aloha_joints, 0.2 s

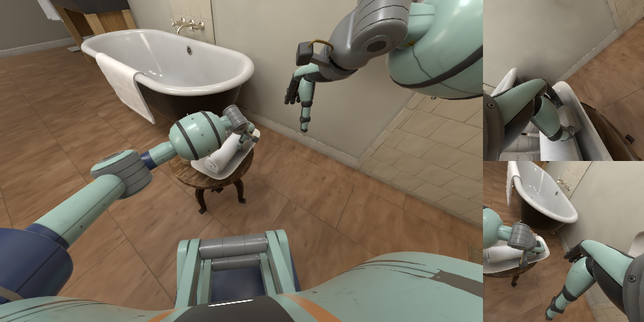R joints 99 55 -76 132 -108 94 -105, 458 -181 771, 0 0 -100, 100 0 0, 96, tips 15 -12 123, 21 106 124, 4 106 125, -13 107 122. L joints 63 6 -73 74 33 -66 27, 630 -73 516, 12 16 -98, -81 59 0, 28, tips 15 -17 124, 15 -73 125, 6 -45 63, -10 -43 56. Torso joints 62. Camera 121 -8 1002, 64 -7 -77, -10 -99 0
[1.104, 0.106, -1.268, 1.293, 0.582, -1.159, 0.467, 0.29, 0.015, -0.017, 0.124, 0.015, -0.073, 0.125, 0.006, -0.045, 0.063, -0.010, -0.043, 0.056, 1.733, 0.954, -1.324, 2.304, -1.890, 1.636, -1.838, 1.00, 0.015, -0.012, 0.123, 0.021, 0.106, 0.124, 0.004, 0.106, 0.125, -0.013, 0.107, 0.122, 0.062]

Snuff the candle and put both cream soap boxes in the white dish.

[1.102, 0.107, -1.291, 1.279, 0.580, -1.132, 0.479, 0.13, 0.015, -0.030, 0.122, 0.016, -0.060, 0.123, 0.006, -0.045, 0.063, -0.010, -0.043, 0.056, 1.733, 0.953, -1.323, 2.304, -1.890, 1.637, -1.838, 1.00, 0.015, -0.012, 0.123, 0.021, 0.106, 0.124, 0.004, 0.106, 0.125, -0.013, 0.107, 0.122, 0.062]
